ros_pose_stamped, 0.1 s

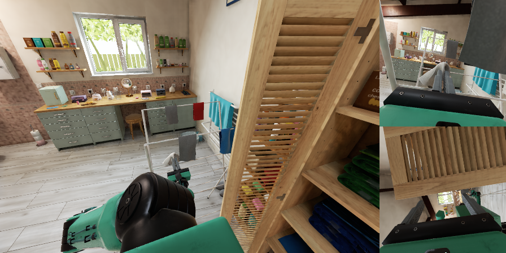R 382 -443 1581, 26 96 -1, 1 -1 -100, 99. L 182 665 1115, 0 97 23, 100 0 0, 6. Head 72 29. Camera 79 85 1649, 28 83 -48, 95 -31 0
right_pose: {position: {x: 0.3816, y: -0.4431, z: 1.5807}, orientation: {x: -0.704, y: 0.092, z: -0.097, w: 0.697}}
right_gripper: {position: 0.0986}
left_pose: {position: {x: 0.1823, y: 0.6648, z: 1.1145}, orientation: {x: -0.439, y: -0.440, z: -0.553, w: 0.554}}
left_gripper: {position: 0.0056}
head: {pan: 1.251, tilt: 0.500}

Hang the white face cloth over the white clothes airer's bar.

right_pose: {position: {x: 0.3816, y: -0.4433, z: 1.5807}, orientation: {x: -0.704, y: 0.092, z: -0.097, w: 0.697}}
left_pose: {position: {x: 0.1834, y: 0.6589, z: 1.1141}, orientation: {x: -0.439, y: -0.440, z: -0.553, w: 0.554}}
left_gripper: {position: 0.0070}
